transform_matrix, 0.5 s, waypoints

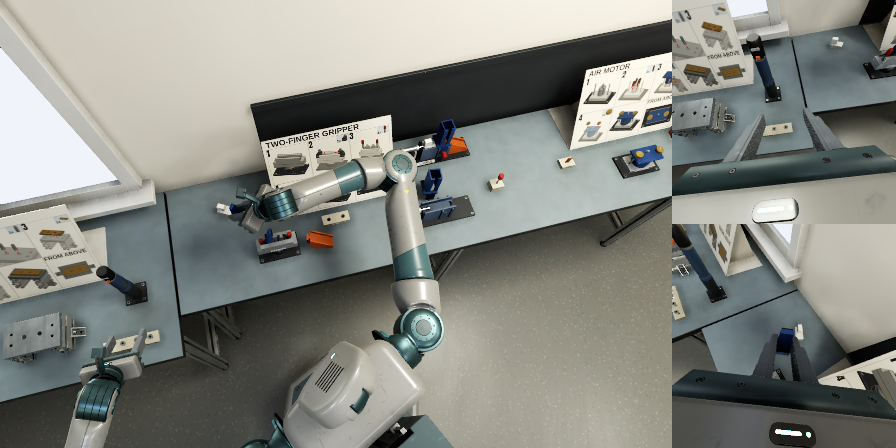R 664 -75 238, 57 31 -76, 48 -88 1, 24. L 547 355 224, 61 -28 -74, -42 -91 0, 71. Base. Camera 39 57 1486, 30 -25 -92, -63 -78 0
right matrix: 0.663 0.480 0.574 0.664 0.368 -0.877 0.309 -0.075 0.652 0.006 -0.758 0.238; gripper: 0.024
left matrix: 0.674 -0.422 0.607 0.547 -0.313 -0.907 -0.283 0.355 0.670 0.001 -0.743 0.224; gripper: 0.071
base: 0.000 0.000 0.000

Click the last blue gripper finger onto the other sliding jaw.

right matrix: 0.379 0.868 0.321 0.590 0.664 -0.496 0.559 -0.141 0.645 0.001 -0.765 0.196; gripper: 0.000
left matrix: 0.674 -0.422 0.607 0.547 -0.313 -0.907 -0.282 0.355 0.669 0.000 -0.743 0.224
